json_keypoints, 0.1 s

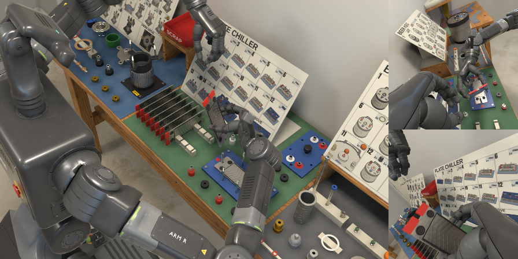R 470 -116 196, -34 85 -39, 93 37 -2, 55, tips 14 12 124, 24 81 125, 6 82 125, -10 42 56, -22 42 51. L 499 -14 343, -22 -9 -97, -34 94 -1, 14, tips 15 -32 125, 23 -61 125, 7 -61 126, -10 -40 65, -22 -40 58. Base. Camera -105 -747 1103, 41 53 -75, 79 -61 0
{"right": {"points": [511.6, -218.3, 243.1, 435.5, -129.8, 196.3, 504.9, -102.3, 195.1], "thumb": [14.2, 11.8, 124.3], "index": [23.5, 81.3, 125.1], "middle": [6.2, 81.6, 125.4], "ring": [-10.0, 42.3, 55.8], "little": [-21.9, 42.2, 51.0]}, "left": {"points": [526.3, -3.5, 459.4, 493.7, 1.8, 342.7, 505.2, -30.3, 343.1], "thumb": [15.1, -32.2, 124.5], "index": [23.2, -61.2, 125.2], "middle": [6.9, -61.3, 125.5], "ring": [-10.2, -40.2, 64.8], "little": [-21.8, -39.7, 57.5]}, "base": [0.0, 0.0, 0.000]}

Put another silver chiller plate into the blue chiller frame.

{"right": {"points": [507.3, -225.3, 248.0, 442.7, -140.5, 185.1, 499.4, -120.5, 182.6], "thumb": [15.8, 22.8, 123.3], "index": [22.8, 77.1, 125.3], "middle": [6.1, 75.2, 124.2], "ring": [-10.5, 41.9, 56.5], "little": [-21.4, 41.8, 51.2]}, "left": {"points": [535.2, 15.3, 437.4, 506.8, 24.2, 319.9, 515.3, -8.6, 320.3], "thumb": [14.4, -32.8, 124.6], "index": [23.1, -61.2, 125.3], "middle": [6.8, -60.5, 125.4], "ring": [-10.2, -40.1, 65.8], "little": [-21.7, -39.9, 58.7]}, "base": [-0.1, -0.1, 0.000]}
